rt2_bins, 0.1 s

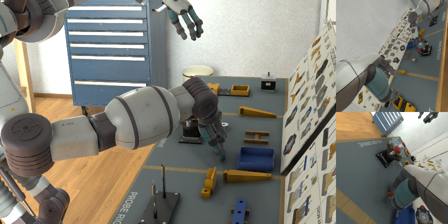R 790 -134 22, 34 4 -94, -10 100 0, 9, tips 21 38 153, 23 80 155, 9 54 93. L 615 338 262, 32 7 -94, -73 65 -20, 50, tips 22 -23 153, 33 -93 155, 9 -93 155. Base. Camera 950 -1467 691, -21 90 -37, 98 22 -4

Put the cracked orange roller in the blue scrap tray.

0 128 128 128 128 128 128 250 128 129 128 129 126 128 128 128 128 128 128 128 128 128 128 149 128 128 128 128 128 128 128 128 128 128 128 128
